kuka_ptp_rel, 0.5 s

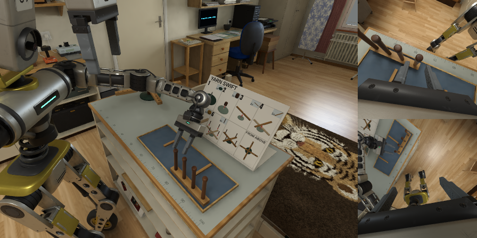R joints 152 15 -116 60 -35 115 -136, 386 -115 530, 0 0 -100, 0 -100 0, 110. L joints 82 13 -83 41 -62 94 80, 530 57 122, -36 -48 -80, -80 60 0, 40. Torso joints 414. Base. Camera 574 -520 661, -7 82 -57, 100 8 0

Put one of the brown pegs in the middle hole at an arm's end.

R: PTP_REL {A1 -0.03, A2 0.96, A3 -0.22, A4 2.56, A5 0.02, A6 -1.62, A7 0.72}
L: PTP_REL {A1 -2.14, A2 0.14, A3 -0.36, A4 1.80, A5 -0.70, A6 -2.51, A7 0.31}
SET_torso({t1 8.2})
